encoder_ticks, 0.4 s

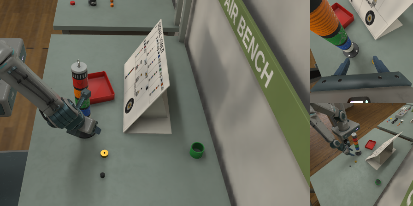R joints 70 47 34 121 14 27 -119, 428 -182 125, 25 47 -85, 88 -47 0, 72. Torso joints 605. Base. Camera 499 -909 1000, 15 68 -72, 99 -12 9
2849,2586,2431,3420,2209,2360,691,72,605,0,0,2048

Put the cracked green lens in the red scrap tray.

3100,2661,2581,3493,2306,2478,531,72,606,0,0,2048
